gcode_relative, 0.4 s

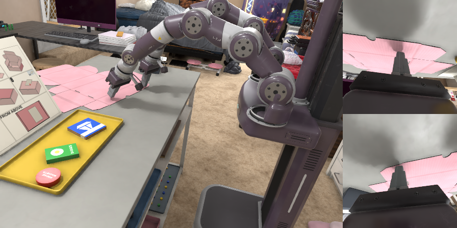R 597 -84 831, 28 -8 -96, 30 95 1, 0. L 674 98 832, 48 -17 -86, 33 94 0, 0. Base. Camera 200 980 1283, 20 -86 -47, -96 -27 10

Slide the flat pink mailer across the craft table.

T1 G91 G1 X56.5 Y-20.2 Z-2.8 A-2.5 B-8.8 C10.2 S0.0
T2 G91 G1 X18.9 Y-4.8 Z-0.9 A-1.2 B-3.2 C10.3 S0.0
